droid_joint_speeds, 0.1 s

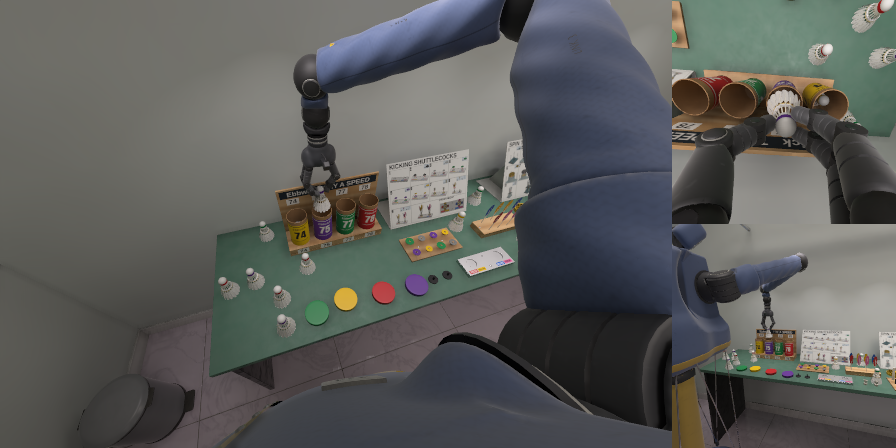R joints 114 32 -120 106 -69 15 71, 753 -165 292, 0 0 -100, -1 100 0, 18, tips 0 -21 176, 15 18 178, -15 21 179. Torso joints 780. Base. Camera 133 -30 814, 63 -20 -75, -30 -95 0

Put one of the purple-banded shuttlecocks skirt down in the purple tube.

[-0.03, 0.00, -0.01, -0.01, 0.01, -0.03, -0.01, 0.98, 0.000, 0.000, 0.000, 0.000, 0.000, 0.000, 0.000, 0.000, 0.000, 0.000, 0.000, 0.000, 0.00]
